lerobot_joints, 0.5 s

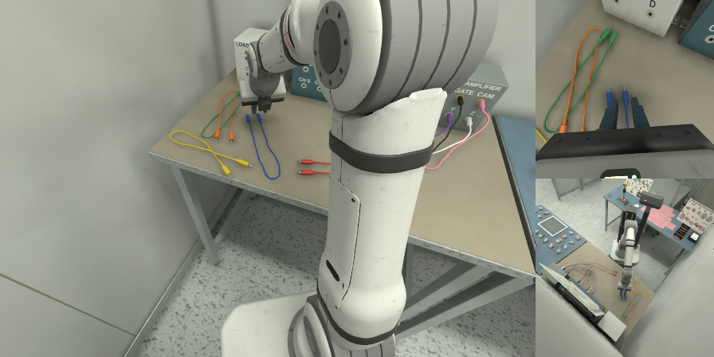R joints -6 12 108 -4 29 7, 630 50 50, 50 1 -86, 3 -100 0, 22. Torso joints 307. Base. Head -10 49. Camera 0 136 475, 64 -11 -76, -17 -98 0
{"j1.pos": -5.8, "j2.pos": 12.4, "j3.pos": 108.4, "j4.pos": -4.3, "j5.pos": 29.1, "j6.pos": 7.2, "grip.pos": 20, "t1.pos": 307.3, "forward.pos": 0.0, "left.pos": 0.0, "turn_left.pos": 0.0, "pan.pos": -10.0, "tilt.pos": 49.2}

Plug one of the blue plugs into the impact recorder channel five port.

{"j1.pos": -5.6, "j2.pos": 14.7, "j3.pos": 108.8, "j4.pos": -4.4, "j5.pos": 26.2, "j6.pos": 7.3, "grip.pos": 20, "t1.pos": 307.2, "forward.pos": -0.1, "left.pos": 0.0, "turn_left.pos": 0.0, "pan.pos": -10.0, "tilt.pos": 49.2}
